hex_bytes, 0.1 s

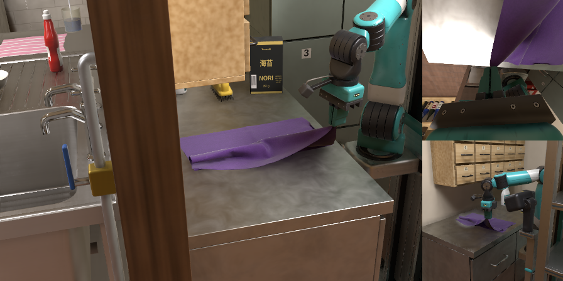R 284 563 1185, -6 100 6, -51 -9 86, 1. Camera 690, -2 46 89, 100 5 0

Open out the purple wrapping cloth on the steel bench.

8047E480C800800800F80
